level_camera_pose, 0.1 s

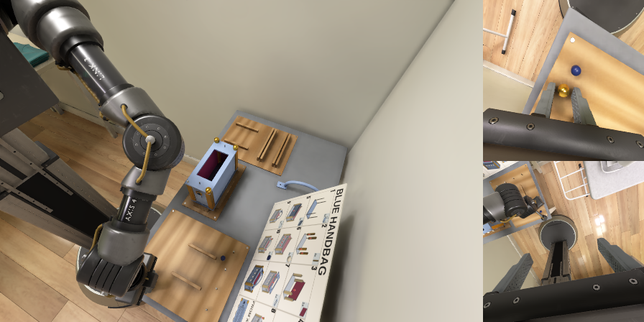R -399 219 3, 0 100 0, -53 0 -85, 110. L -246 720 78, 0 100 0, 19 0 98, 29. Camera 735, 2 82 57, 100 -2 0
R400555251500600500447500415110 L438680270500600500519500598029

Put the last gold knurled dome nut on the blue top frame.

L438680270500600500519500598002
